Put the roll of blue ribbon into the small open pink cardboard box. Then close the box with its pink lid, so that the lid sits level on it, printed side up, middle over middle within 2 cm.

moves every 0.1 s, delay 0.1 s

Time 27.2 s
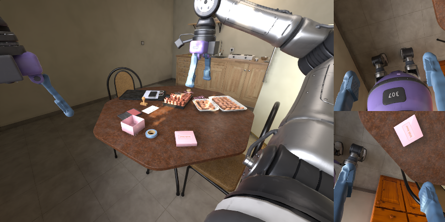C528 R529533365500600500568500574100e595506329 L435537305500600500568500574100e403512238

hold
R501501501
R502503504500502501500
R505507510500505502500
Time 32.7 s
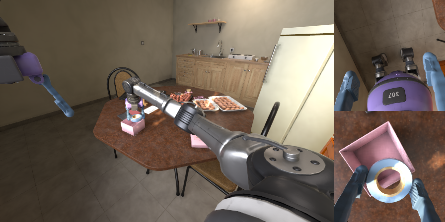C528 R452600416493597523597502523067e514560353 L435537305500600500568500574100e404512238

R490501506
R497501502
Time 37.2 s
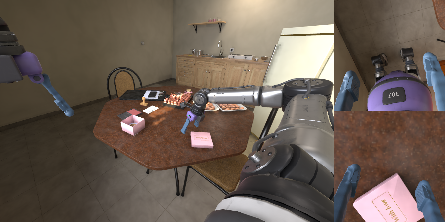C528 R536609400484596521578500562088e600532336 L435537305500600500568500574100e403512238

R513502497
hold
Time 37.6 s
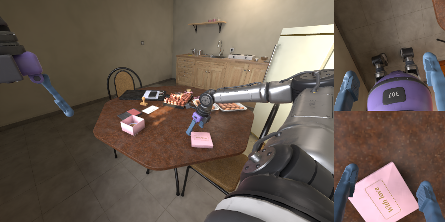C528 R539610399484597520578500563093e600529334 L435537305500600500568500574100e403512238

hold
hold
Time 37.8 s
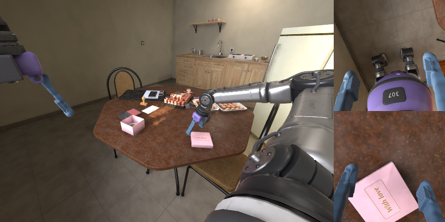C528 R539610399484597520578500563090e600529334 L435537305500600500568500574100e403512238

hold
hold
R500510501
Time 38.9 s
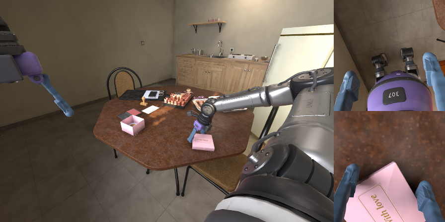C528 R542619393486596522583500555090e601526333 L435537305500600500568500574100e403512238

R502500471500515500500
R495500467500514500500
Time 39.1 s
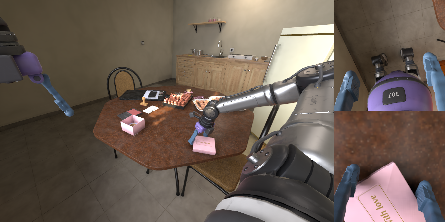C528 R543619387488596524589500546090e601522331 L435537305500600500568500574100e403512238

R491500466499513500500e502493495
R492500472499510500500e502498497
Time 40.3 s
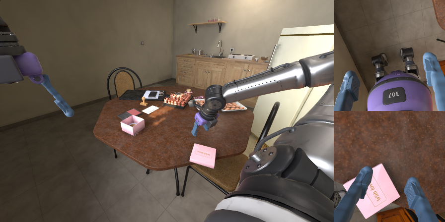C528 R539590376497591541588483545048e604505317 L435537305500600500568500574100e403512238

R499483501504496498500
R500492501
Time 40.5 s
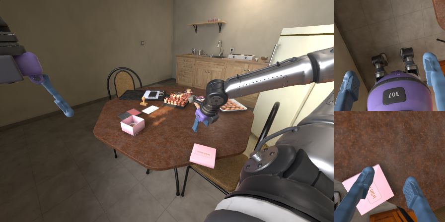C528 R539586376497590544586480547048e604503315 L435537305500600500568500574100e403512238

hold
R500500500500500500500
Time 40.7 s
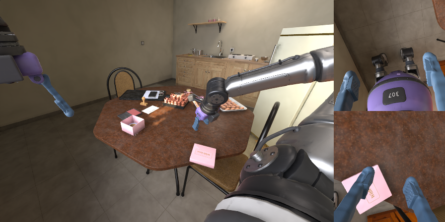C528 R539585376497590544586480547048e604503315 L435537305500600500568500574100e403512238

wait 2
R502501500500500499500
R506505499500500497500
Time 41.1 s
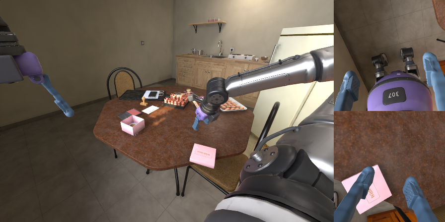C528 R539585376497590544586480547048e604503315 L435537305500600500568500574100e403512238

R511509498500499493500
R517513498499498490500e499502504
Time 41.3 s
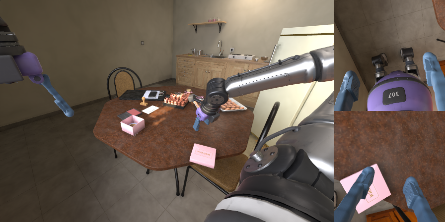C528 R541587376500590544585477548048e603502315 L435537305500600500568500574100e403512238

R524516497499497487500e499504505
R530519496499497483500e497502507
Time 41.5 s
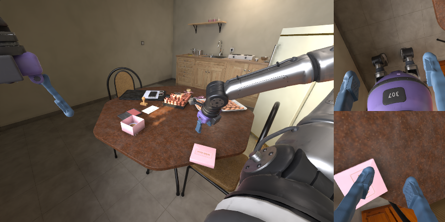C528 R545590375506590543582470549048e603503316 L435537305500600500568500574100e403512238

R535520494498496480500e495501509
R539520492498495478500e495502509
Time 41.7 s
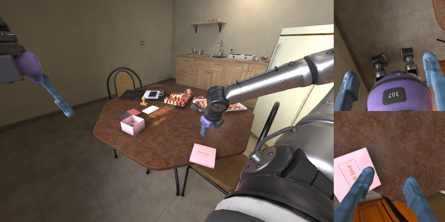C528 R552594374518589543575460552048e602503318 L435537305500600500568500574100e403512238

R544518491499494475500e494503510
R547516491499493473500e494504511
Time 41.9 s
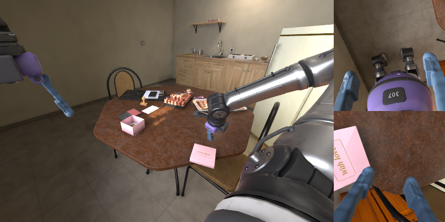C528 R561598372531585543565448556048e601504320 L435537305500600500568500574100e403512238

R547511491499492471500e494505512
R546506491499490470500e494505512
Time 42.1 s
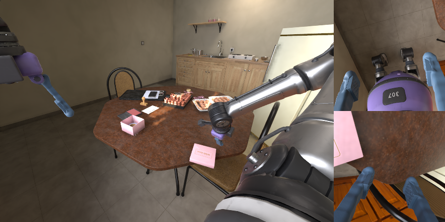C528 R572602371545577544550437559048e600505322 L435537305500600500568500574100e403512238

R543502492500489470500e494506513
R539497494501488471500e494506512
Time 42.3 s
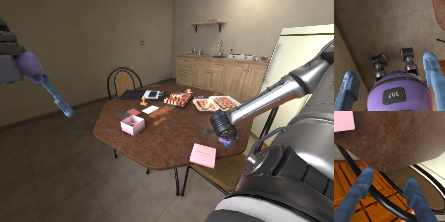C528 R582603369558566548529428563048e599506325 L435537305500600500568500574100e403512238

R532494496502486473500e494506511
R524491499504485476500e494506511
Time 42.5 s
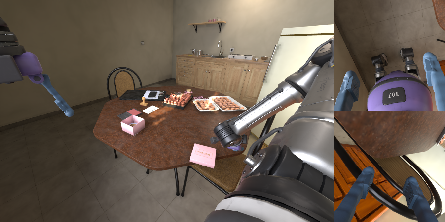C528 R590601367565552555507423564048e597507327 L435537305500600500568500574100e403512238

R516490503507484480500e495507511
R508490506509482485500e495507510
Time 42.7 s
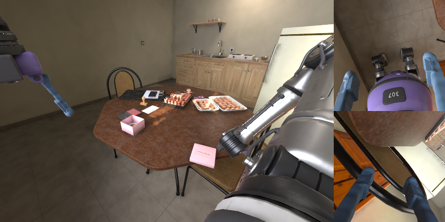C528 R595599368566538565486422561048e596508329 L435537305500600500568500574100e403512238

R500491508509481489500
R492492509510480493500
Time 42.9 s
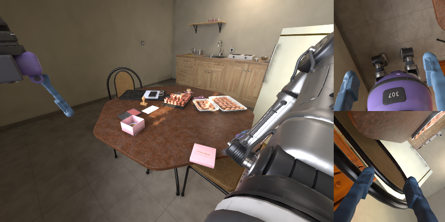C528 R596598369559527576470420552048e595509331 L435537305500600500568500574100e403512238

R486494509510478497500
R481496508509476501500
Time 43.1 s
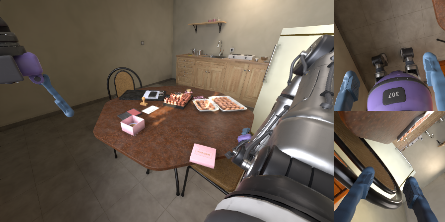C528 R594596371548519586459418540048e594511333 L435537305500600500568500574100e403512238

R477498505507476504500
R475500501505476506500
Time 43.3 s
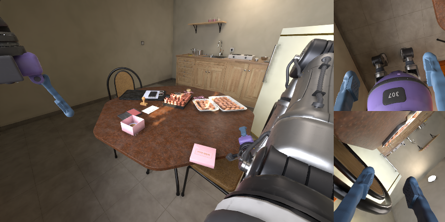C528 R589595373531514594454415527048e593512334 L435537305500600500568500574100e403512238

R473501497504475507500
R473502492502475508500
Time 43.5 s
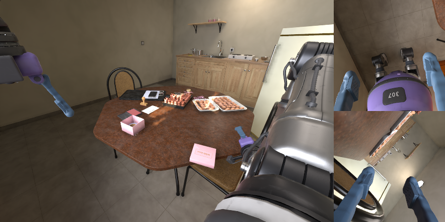C528 R584595372513512598454412516048e592513335 L435537305500600500568500574100e403512238

R474503487500476508500
R474503483498477509500
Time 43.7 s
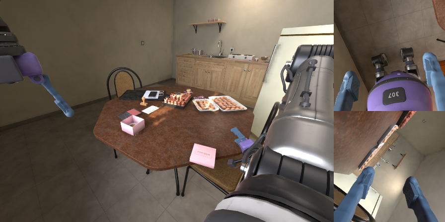C528 R578596370494511599458410507048e591513336 L435537305500600500568500574100e403512238

R476503480497478509500
R478503477496479509500
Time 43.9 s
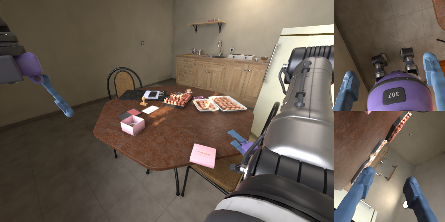C528 R572596366476512596463407502048e591514337 L435537305500600500568500574100e403512238

R481503475494481509500
R483502475494482508500
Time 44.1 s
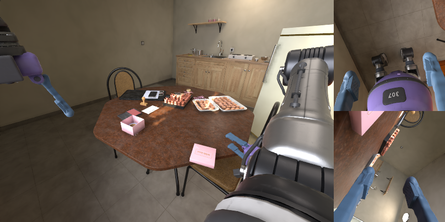C528 R568597361461513591470405501048e590515338 L435537305500600500568500574100e403512238

R485501475494483507500
R488501475493485507500
